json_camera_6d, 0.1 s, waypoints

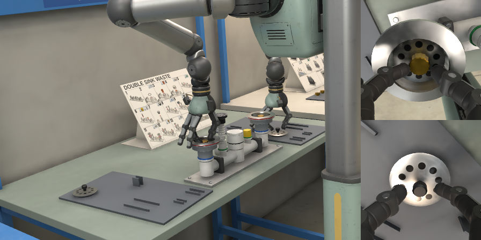R 404 26 2128, 9 96 25, -99 10 -5, 32, tips 0 -26 145, 23 102 129, 0 24 147, -23 103 129. L 82 58 1700, 9 96 25, 84 -21 50, 24, tips 0 21 145, 23 -83 143, 0 -21 146, -23 -78 145. Base. Camera 641, -9 -96 -25
{"right": {"position": [0.404, 0.026, 2.128], "rotation": [0.078, 0.245, -0.967, -0.993, 0.104, -0.053], "gripper": 0.032, "thumb": [0.000, -0.026, 0.145], "index": [0.023, 0.102, 0.129], "middle": [0.000, 0.024, 0.147], "ring": [-0.023, 0.103, 0.129]}, "left": {"position": [0.082, 0.058, 1.700], "rotation": [-0.531, -0.168, 0.830, 0.843, -0.208, 0.497], "gripper": 0.024, "thumb": [0.000, 0.021, 0.145], "index": [0.023, -0.083, 0.143], "middle": [0.000, -0.021, 0.146], "ring": [-0.023, -0.078, 0.145]}, "base": [0.000, 0.000, 0.000]}

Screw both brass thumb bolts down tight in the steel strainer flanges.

{"right": {"position": [0.404, 0.029, 2.130], "rotation": [0.069, 0.248, -0.966, -0.994, 0.101, -0.045], "gripper": 0.033, "thumb": [0.000, -0.026, 0.145], "index": [0.023, 0.102, 0.129], "middle": [0.000, 0.024, 0.146], "ring": [-0.023, 0.102, 0.130]}, "left": {"position": [0.081, 0.058, 1.700], "rotation": [-0.950, 0.007, 0.312, 0.299, -0.265, 0.917], "gripper": 0.029, "thumb": [0.000, 0.024, 0.144], "index": [0.023, -0.094, 0.137], "middle": [0.000, -0.023, 0.146], "ring": [-0.023, -0.091, 0.138]}, "base": [0.000, 0.000, 0.000]}
